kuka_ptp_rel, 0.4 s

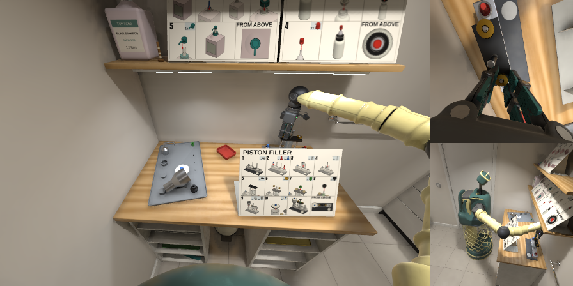R joints 107 50 72 82 101 87 156, 851 -390 169, 1 0 -100, -81 59 0, 22. Torso joints 629. Base. Camera 137 1 641, 79 2 -61, 3 -100 0

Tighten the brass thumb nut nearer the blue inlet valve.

PTP_REL {A1 -0.03, A2 -0.21, A3 -0.03, A4 -0.25, A5 0.28, A6 0.28, A7 0.12}
GRIP(36.5)
